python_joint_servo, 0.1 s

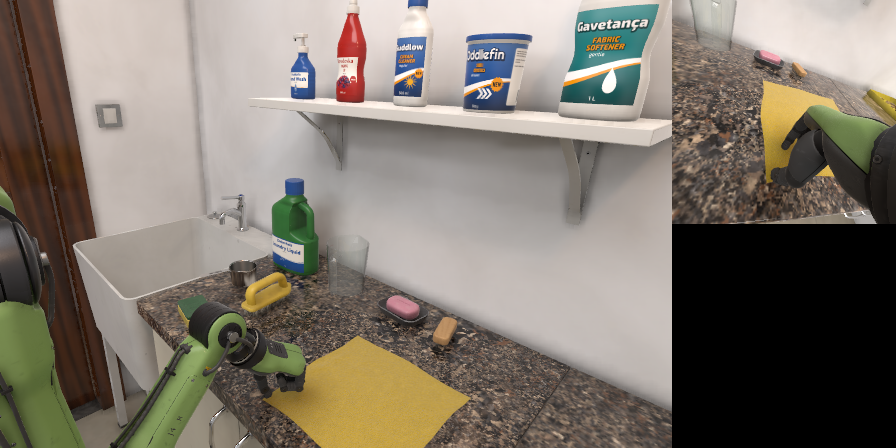R joints -1 8 135 -96 29, 437 -188 23, 8 16 -98, 92 -39 1, 19, tips 15 23 124, 15 71 125, 6 43 74, -10 40 66. Torso joints 701. Camera 73 -683 564, 67 67 -33, 71 -70 2
arm.servo_j([-0.016, 0.137, 2.353, -1.667, 0.510])
arm.gripper.move(0.019)
arm.move_thumb(0.015, 0.023, 0.124)
arm.move_index(0.015, 0.071, 0.125)
arm.move_middle(0.006, 0.043, 0.074)
arm.move_ring(-0.010, 0.040, 0.066)
torso.move(0.701)

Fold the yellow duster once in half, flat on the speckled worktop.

arm.servo_j([-0.040, 0.135, 2.328, -1.616, 0.511])
arm.gripper.move(0.020)
arm.move_ring(-0.010, 0.040, 0.065)
